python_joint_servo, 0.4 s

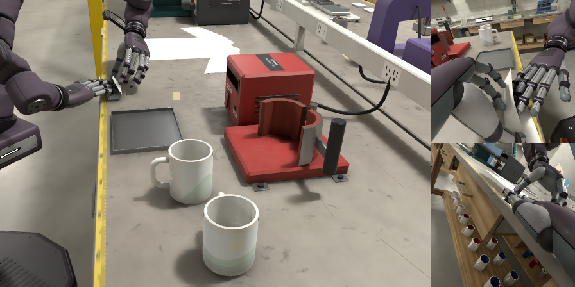R joints -19 53 44 126 -16 -13 -34, 254 318 828, -15 41 -90, -7 90 43, 32, tips 61 118 83, 27 159 110, 4 171 115, -19 159 114, -41 136 96. L joints -39 -31 -81 112 13 72 -72, 274 439 910, -5 -55 -83, -86 45 -25, 62, tips 17 7 140, 21 -91 141, 4 -49 141, -12 -92 136, -28 -94 121. Torso joints 423. Camera 1119 -381 1366, -45 74 -50, 84 54 3
right.servo_j([-0.333, 0.922, 0.760, 2.200, -0.277, -0.235, -0.586])
right.gripper.move(0.032)
right.move_thumb(0.061, 0.118, 0.083)
right.move_index(0.027, 0.159, 0.110)
right.move_middle(0.004, 0.171, 0.115)
right.move_ring(-0.019, 0.159, 0.114)
right.move_little(-0.041, 0.136, 0.096)
left.servo_j([-0.683, -0.538, -1.416, 1.947, 0.232, 1.255, -1.256])
left.gripper.move(0.062)
left.move_thumb(0.017, 0.007, 0.140)
left.move_index(0.021, -0.091, 0.141)
left.move_middle(0.004, -0.049, 0.141)
left.move_ring(-0.012, -0.092, 0.136)
left.move_little(-0.028, -0.094, 0.121)
torso.move(0.423)

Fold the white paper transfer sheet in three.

right.servo_j([-0.219, 0.883, 0.810, 2.284, -0.315, -0.230, -0.590])
right.move_middle(0.004, 0.171, 0.116)
right.move_ring(-0.019, 0.161, 0.111)
left.servo_j([-0.689, -0.542, -1.421, 1.946, 0.230, 1.253, -1.257])
left.gripper.move(0.063)
left.move_thumb(0.015, 0.007, 0.140)
left.move_middle(0.004, -0.050, 0.141)
left.move_little(-0.028, -0.095, 0.121)
